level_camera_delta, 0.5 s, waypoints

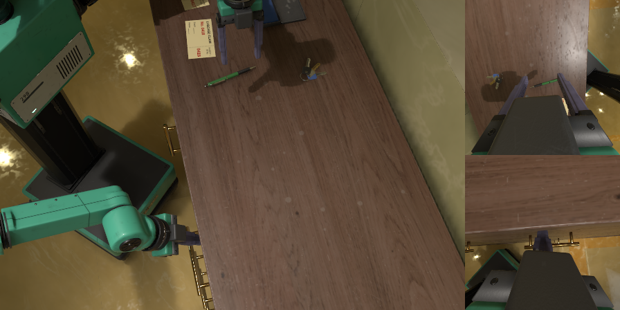R -68 977 255, 54 83 14, 9 11 -99, 0. L 24 763 604, 4 98 -20, -97 0 -23, 62. Camera 1163, 1 90 43, 100 -1 0

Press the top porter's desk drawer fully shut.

R468490491500501498550 L502501500500500500500
